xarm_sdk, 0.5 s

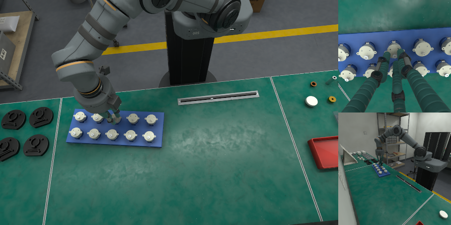R 445 -359 866, 0 0 -100, -49 87 0, 19. Base. Camera 754 -163 1528, -42 0 -91, 10 99 -4
arm.set_servo_cartesian([445.1, -358.6, 866.2, 180.0, 0.0, -150.3])
arm.set_gripper_position(127)
base.move(0.0, 0.0, 0.0)

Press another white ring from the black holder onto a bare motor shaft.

arm.set_servo_cartesian([438.7, -287.1, 877.8, 180.0, 0.0, -150.3])
